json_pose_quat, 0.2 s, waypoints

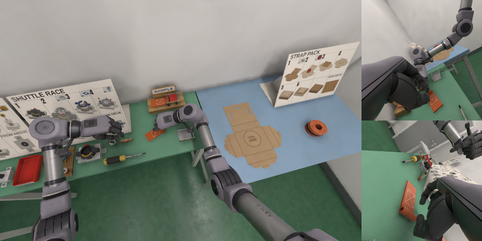R 564 32 37, 39 28 -88, -22 95 21, 11, tips 16 28 108, 22 65 110, 5 43 74, -11 40 66, -27 38 60. L 479 202 184, -3 -39 -92, -18 91 -37, 4, tips 15 -33 125, 22 -60 125, 5 -43 74, -11 -40 66, -27 -38 60. Base. Head -11 63. Camera 222 -12 741, 45 -9 -89, -19 -98 0
{"right": {"position": [0.564, 0.032, 0.037], "rotation": [0.212, -0.085, 0.965, 0.128], "gripper": 0.011, "thumb": [0.016, 0.028, 0.108], "index": [0.022, 0.065, 0.110], "middle": [0.005, 0.043, 0.074], "ring": [-0.011, 0.040, 0.066], "little": [-0.027, 0.038, 0.060]}, "left": {"position": [0.479, 0.202, 0.184], "rotation": [0.032, 0.087, -0.976, 0.195], "gripper": 0.004, "thumb": [0.015, -0.033, 0.125], "index": [0.022, -0.060, 0.125], "middle": [0.005, -0.043, 0.074], "ring": [-0.011, -0.040, 0.066], "little": [-0.027, -0.038, 0.060]}, "base": [0.000, 0.000, 0.000], "head": [-0.189, 1.099]}

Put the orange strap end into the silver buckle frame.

{"right": {"position": [0.571, 0.036, 0.013], "rotation": [0.213, -0.084, 0.965, 0.126], "gripper": 0.010, "index": [0.023, 0.065, 0.110]}, "left": {"thumb": [0.014, -0.032, 0.124], "index": [0.021, -0.060, 0.125], "middle": [0.005, -0.043, 0.075]}}
